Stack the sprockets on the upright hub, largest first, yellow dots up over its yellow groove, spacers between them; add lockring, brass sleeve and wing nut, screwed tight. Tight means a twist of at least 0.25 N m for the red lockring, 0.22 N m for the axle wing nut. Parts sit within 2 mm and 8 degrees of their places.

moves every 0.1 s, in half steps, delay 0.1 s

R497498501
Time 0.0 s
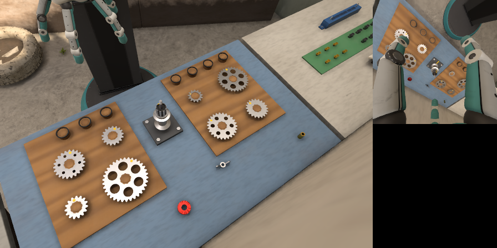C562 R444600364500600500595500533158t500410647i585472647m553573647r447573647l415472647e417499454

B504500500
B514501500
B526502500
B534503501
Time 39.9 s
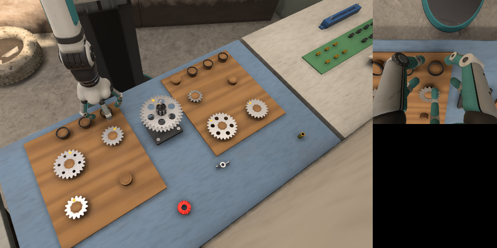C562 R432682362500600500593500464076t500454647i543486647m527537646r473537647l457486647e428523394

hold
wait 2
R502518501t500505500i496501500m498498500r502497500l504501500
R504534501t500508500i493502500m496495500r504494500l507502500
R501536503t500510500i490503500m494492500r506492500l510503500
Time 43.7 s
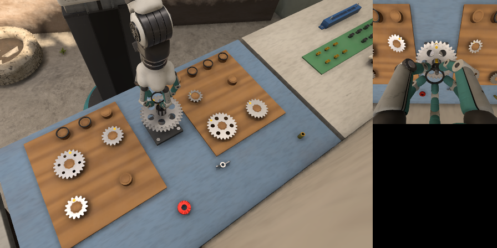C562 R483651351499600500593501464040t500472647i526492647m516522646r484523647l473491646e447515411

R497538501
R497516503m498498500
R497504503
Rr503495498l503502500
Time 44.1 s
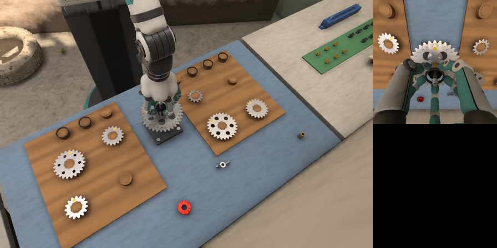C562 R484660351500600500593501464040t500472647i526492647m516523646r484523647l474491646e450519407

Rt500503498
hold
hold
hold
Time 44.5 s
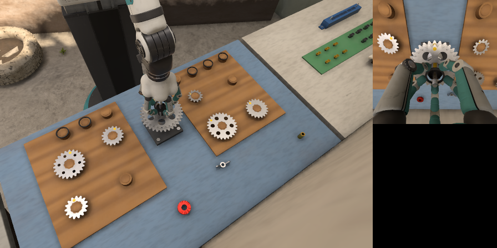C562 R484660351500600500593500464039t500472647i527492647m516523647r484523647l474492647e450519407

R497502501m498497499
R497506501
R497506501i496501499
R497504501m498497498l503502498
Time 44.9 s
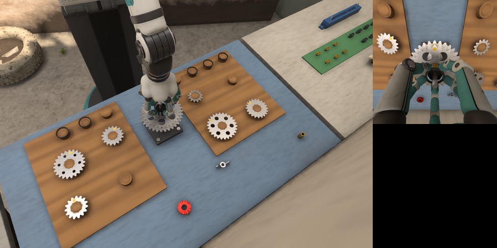C562 R484661351500600500593500464039t500472646i527492647m516522647r484523647l474492647e450519406

R497506501
R497506501i495501498
R497508501
R497512501r504494498l503501499
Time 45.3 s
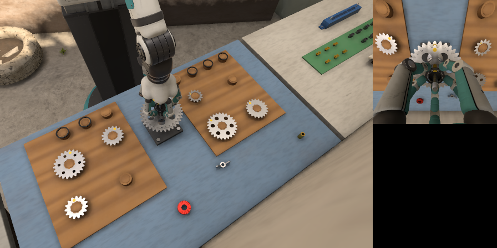C562 R484662351500600500593500464039t500472646i526492647m516522646r484523647l474492647e451520405

R497514501
R497514501t500503499
R497510501
R497508501
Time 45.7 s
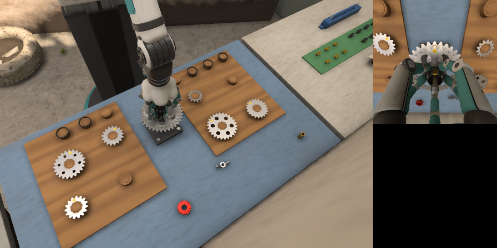C562 R484666351500600500593500464039t500472646i526491647m516522646r484522647l474491647e452522404

R497504501m498498499r504494497
hold
Rt500503499
hold
Rt500501499i497500497m499500499r502496497l501501498
Rt500497500i501499498m502503500r500500498l497500499
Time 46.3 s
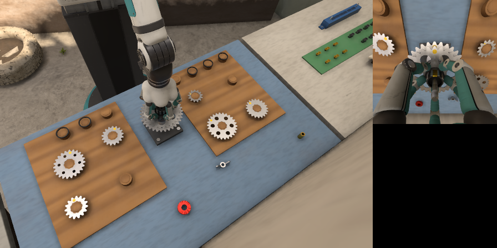C562 R484667351500600500593500464039t500472647i526491647m516522646r484522647l474491647e452523403

Rt500492499i506498498m505507499r497504498l493498499
R497500503500498500500t500491500i508498499m506509500r496505499l491498500
Ri507498500m506509500r495506500l493498501
Rt500498501i505499502r496505502
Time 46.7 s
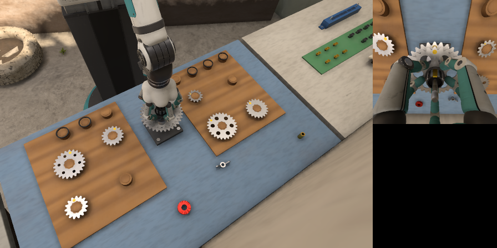C562 R484667351500600500594500465050t500465646i531490645m519527645r482525645l469490645e452523403

Rm503504501r498503502l497498501
Ri501500501l497498501
Rm501501501
Rm500500501r499502501l498499501
Rm500499501
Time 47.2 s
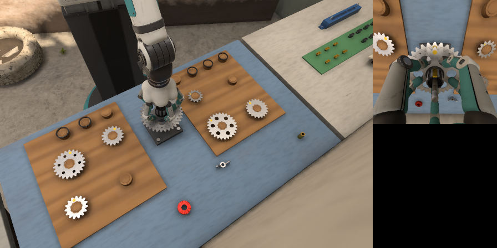C562 R484667351500600500594500465059t500463647i536489646m523532646r479529646l465488646e452523403

R497500501l498499501
Rm499499501r499502501
R497498501t500498500i501499500m500500501r498504501l497499501
R497490501t500495500i504498501m502503501r496507501l493498501
R497476501t500491500i508497500m505507500r493510500l491497500
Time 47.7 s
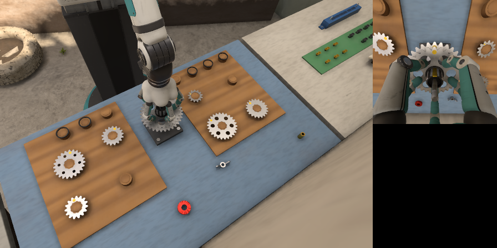C562 R484666351500600500594500465060t500463647i536488646m523532647r478530647l463488647e452523404

R497448501t500490499i510497500m506508499r493509499l491497499
R501428503t500489499i511497499m506509499r494508499l491497499
R515424501t500489500i511497500m506509500r494507500l491497500
R534432499500498500500t500489500i511496500m507509500r494508500l490497500
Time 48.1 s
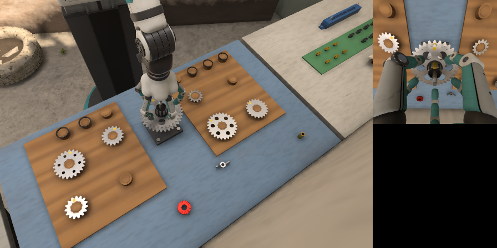C562 R485657351500600500594500465082t500451646i545485646m528539647r471541647l453485647e449517408

R563452497500492500500t500489500i511496500m507509500r494509500l489497500
R585474498500488500500t500489500i511496500m507509500r493509500l489497500
R596500498500482500500t500489500i512497500m507509500r493509500l489496500
R596518498501478498500t500489500i512497500m507510500r493509500l489496500
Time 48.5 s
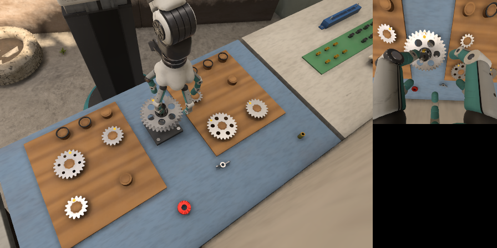C562 R497647351500600500595500470108t500437647i558481647m536550647r464550647l441481647e452516412

R590538498501474498500t500489500i511496500m507510500r493509500l489496500
R585552498501472498500t500490500i510497500m506509500r494509500l490497500
R578562500499472497500
R574568501499472497500
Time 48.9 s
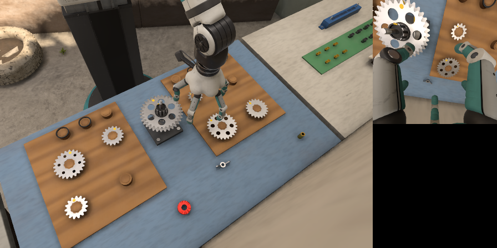C562 R518654350499600501599501488137t500423647i572476647m545562647r455561647l428476647e464527408

R570574499498474499500
R564576499498478499500
R551574501499482497500
R534568499499488497500
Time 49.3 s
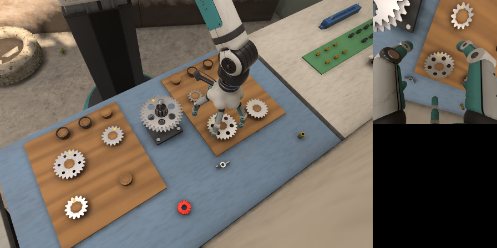C562 R533670350499600500600501507143t500420647i575476647m546564647r453564647l425476647e476543404

R517552500499494497500
R506532502
R499514502
hold
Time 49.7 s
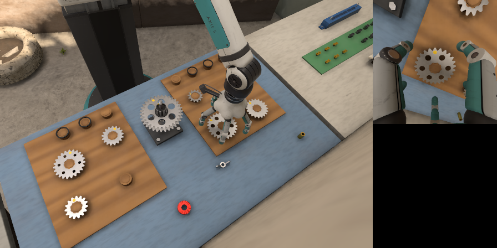C562 R539682350500600500599500513143t500420647i575476647m546564647r453564647l425476647e480553402

hold
hold
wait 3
R497506501t500504500i497500500m499498500r501498500l502501500
R500516500t500508500i494502500m497496500r503496500l505502500
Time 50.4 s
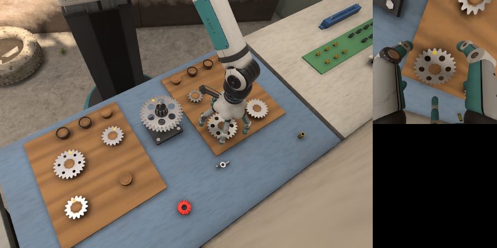C562 R539683350500600500599500512143t500420647i575476647m546564647r453564647l425476647e480553402

R500520500t500511500i491503500m495493500r505493500l508503500
R499520502t500510500i490503500m494492500r506492500l510503500
R497522503i489503500m494492500r506492500l510503500
R497520501t500504500i490503500m494492500r506491500l510503500
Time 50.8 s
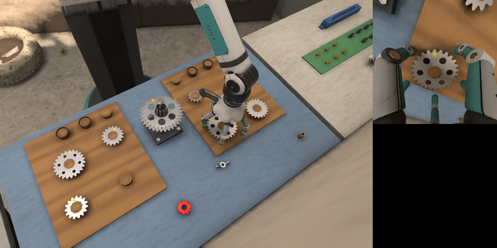C562 R539688350500600500599500512122t500432647i565479647m541557647r459557647l434479647e481556401

R498512499t500504500i496501500m495493500r505493500l504501500
Rt500505500i496501500m498497500r502497500l504501500
Rt500503500i499500500m501500500r500500499l500500499
Rt500497501i494502500m498497500r503497500l505502500
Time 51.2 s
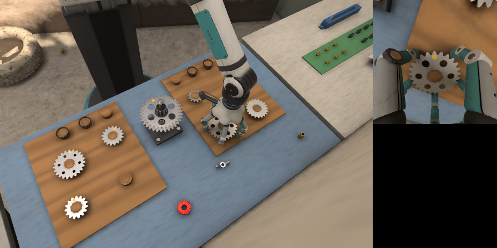C562 R539690350500600500599500512108t500437647i559481647m536550647r464550647l441481647e482559401

Rr503495500
Rt500501500i491503500m495494499r505493500l508502500
hold
hold
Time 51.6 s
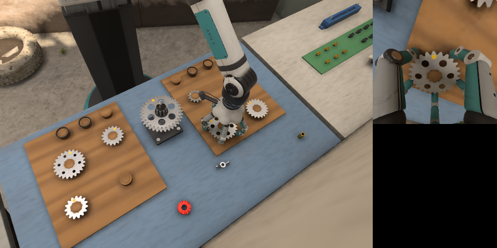C562 R539690350500600500599500512106t500436647i558481647m535547647r465548647l443481647e482559401

hold
hold
hold
R499484502l506503500
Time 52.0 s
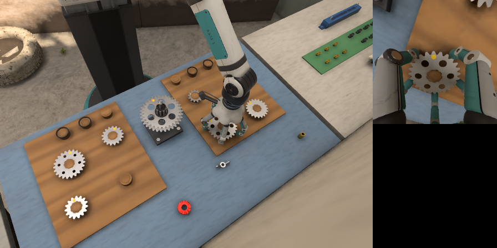C562 R539690350500600500599500512104t500436647i556482647m534547646r465548647l443481647e482559401

R497470501t500502500i496501499m499498500
R491450501r501497499
R482434502502502501500t500501500r501498499
R461422503500508500500t500499500m500501500r500499500l502500499
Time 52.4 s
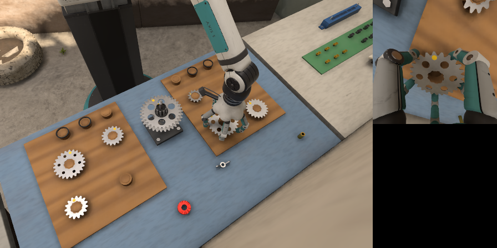C562 R538683350500600500599500512099t500438647i553483646m532544646r467545646l446483647e481554401

R439420504500512500500i499500500m501502500r500501500l501500499
R427420504500518500500t500498499i500500501r499501500l500500499
R423422502502522501500t500498500i501500500m502502500
R423424502502526501500t500504500i503499500m502503500r498502500l498499500
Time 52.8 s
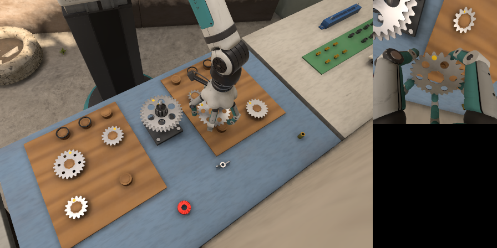C562 R526667350501600499600499502102t500436646i554482647m533546646r467546646l445482646e472538404

R421424502502528501500i503499500
R418428503501528503500i503499500
R412438503499528502500i501500500
R403456504499528502500
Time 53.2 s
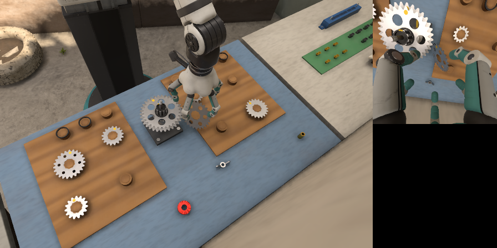C562 R509651351500600500598500481103t500440647i557482647m535548646r465548646l444482646e460523409

R399474504502526501500
R408500501502520501500
R423524500500516500500
R453548502
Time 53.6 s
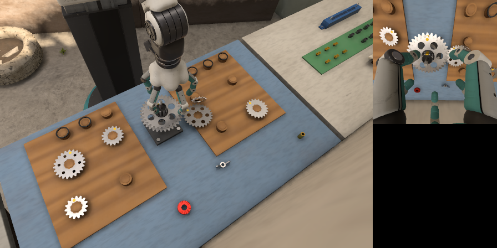C562 R489648351501600500594499465103t500440647i557482647m535548646r465548646l444482646e449515412

R478558503499504502500
R490550503
R496532501
R497514501500500500500
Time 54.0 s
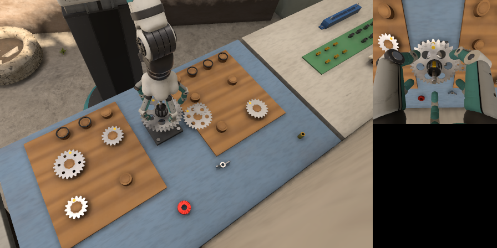C562 R485659351500600500592500462103t500440647i557482647m535548646r465548646l444482646e450518407

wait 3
R497498501
hold
hold
R497486501
R497472501
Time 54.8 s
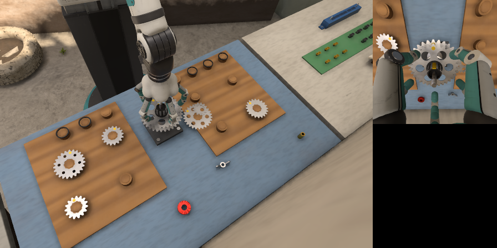C562 R485661351500600500592500462103t500440647i557482647m535548646r465548646l444482646e450519406

R497452501
R497440501
R497446501
R497462501
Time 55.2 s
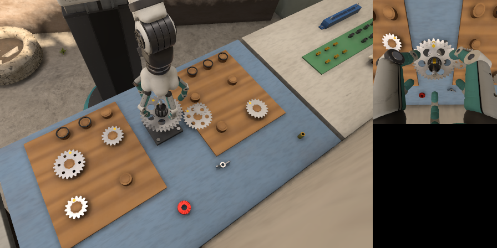C562 R485652351500600500592500462103t500440647i557482647m535548646r465548646l444482646e448515411

R497480501
hold
hold
hold
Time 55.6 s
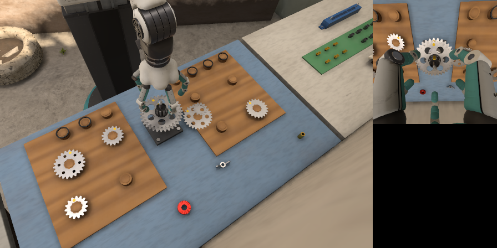C562 R485647351500600500592500462103t500440647i557482647m535548646r465548646l444482646e446513413

Rt500499501i503499501m501501501r499502501l497499501
Rt500493502i512496500m505507502r495508502l485495501
Rt500484502i533489497m509512502r491512502l466489497
Rt500474499i548484485m514520500r486519500l458487490
Rt500479498i537488486m511515499l464488486
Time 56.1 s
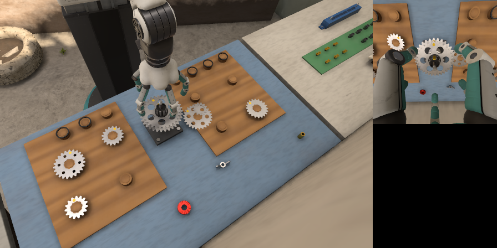C562 R485647351500600500592500462126t500429649i579475647m541557649r458557649l420474647e446513413

Rt500487498i522493487r494509499
Ri511496492m504506498r496506498l488496491
Rt500498500i506498495m503504499r497504499l493498493
hold
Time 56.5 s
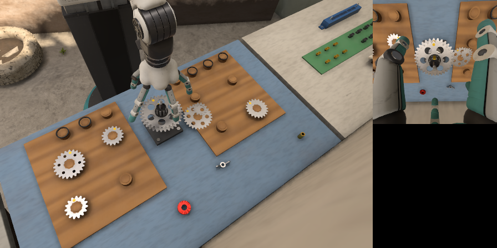C562 R485647351500600500592500462158t500411647i611464631m551571647r449571647l391465633e446513413

Ri501500499l497499497
R505498504500506500500t500505500m497496500r503497500
R516498508501518498500t500508500m495493500r505493500
R529498514501532498500t500511500m494492500r506492500
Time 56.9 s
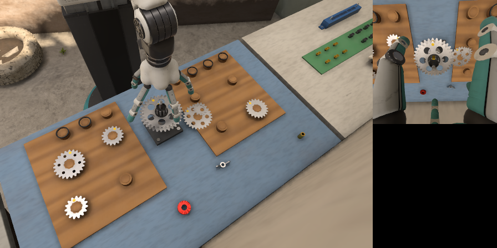C562 R486647351500600500591500459158t500413647i612464630m551570647r449571647l387463629e446513413

R539498520500540500500t500510500m494492500r506492500
R547498523500544500500t500508500m494492500r506492500
R549498524500548500500t500506500m494491500r506491500
R550498522500552500500t500505500m494491500r506491500
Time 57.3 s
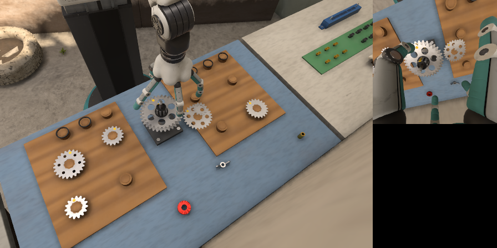C562 R495647355500600500575500433132t500426647i612464630m543560647r457560647l387463629e450514414

R549500524501556498500t500505500m494491500r506491500
R549504524501556498500t500506500m493491500r506491500
R548510521501558498500t500507500m493491500r507491500
R546518520500558500500t500508500m493491500r507491500
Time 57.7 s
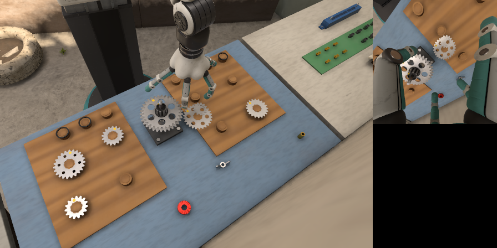C562 R506648360500600500542500409110t500432647i612464630m536549647r464549647l387463629e455516416

R542524519500556500500t500508500m493491500r507491500
R536534519500552500500t500509499m493490499r507491499
R529540514499550497500t500508499m493490495r507491496
R518548510499546497500t500508499m493490491r507490492
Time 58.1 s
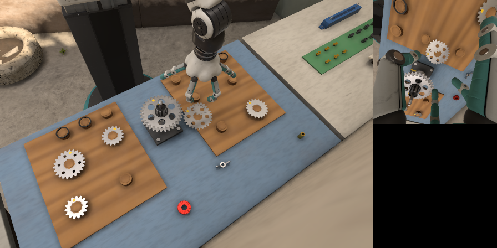C562 R515654364499600500502500400084t500443647i612464630m527538646r472538646l387463629e462520415

R510552508501540498500t500509500m494491489r506491490
R505552504500532500500t500510499m494492490r506492489
R499552502500520500500t500511495m494492494r506492493
R497554501499510497500t500511491m494492498r506492497
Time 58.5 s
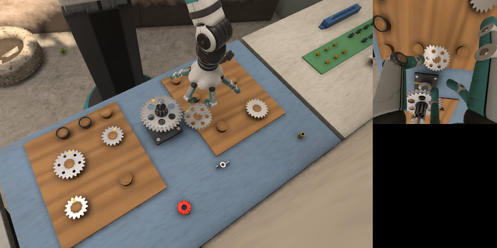C562 R518666365500600500475500403058t500455646i612464630m519526634r481527634l387463629e467526412

R497554501t500511489r506491499
R497554501t500510491m497496500r503495500
R497554501t500510495m497496500r503495500
R497548501500500500500t500509498
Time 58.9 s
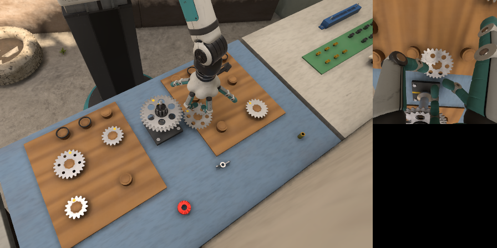C562 R518678365501600500472500404036t500469634i612464630m514519633r486518633l387463629e471533408

R497538501t500507500
R497524501t500505500
Rt500502499m499499499r501499499
Rt500504497i497501502m497496497r503497497l503501503
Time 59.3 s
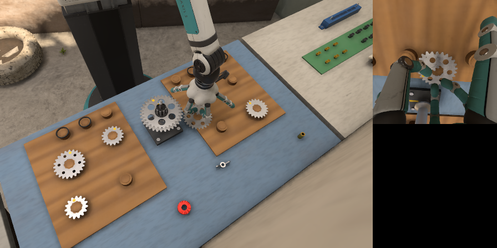C562 R518686365500600500472500404026t500477633i612464630m512517633r488516633l387463629e474539405

Rt500502500i501500500m500499500r500500499l499500500
Rt500502499i500500501m499498499r501498499l501500501
Rt500500501i502499498m501502501r499502501l499500499
Rt500500501
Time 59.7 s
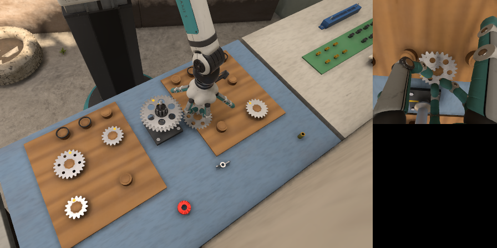C562 R518685365500600500472500404021t500480631i613464629m511515632r489514631l388464630e474539405

Ri501499499l497499497
Ri504499496
Ri504499496
Ri502499498
R497504501500498500500i502499498
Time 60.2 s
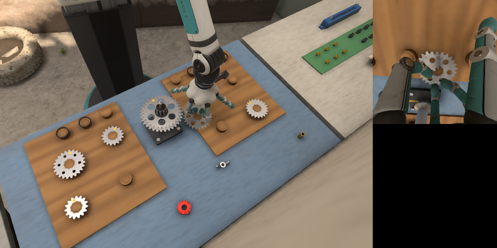C562 R518685365500600500472500404024t500480633i611464631m511516632r489516632l388464630e474539405

R499516502500496500500
R499526502500494500500i501500499
R499528502500494500500
R499528502500494500500
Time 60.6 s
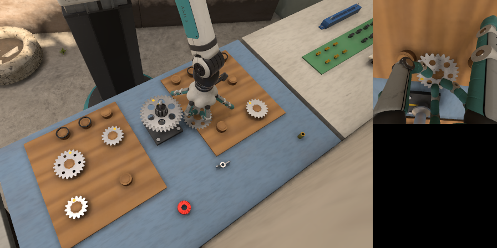C562 R518690365500600500475500403024t500480633i613463629m511516632r489516632l388464630e475542404

R499528502500494500500
R499522502500494500500i502499498
R497512501
R497504501
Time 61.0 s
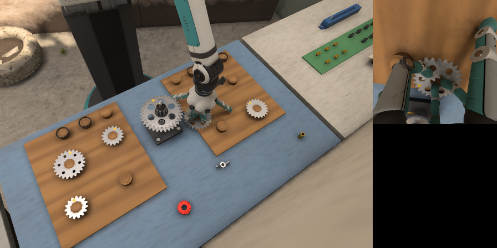C562 R518695365500600501479500402024t500480633i612464630m511516632r489516632l388464630e477547403

R497502501i501500499
hold
hold
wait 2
Rt500503500m498497500r501498500l499500499
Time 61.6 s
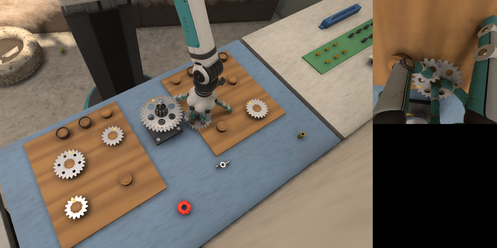C562 R518696365500600500479500402024t500480633i613463629m511516632r489516632l388464630e478547402

Rt500505500m497496500r502496500
Rt500505500
Rt500505500m497496500r503496500
Rt500505500m497496500r503497500
Rt500505500m497496500r503496500
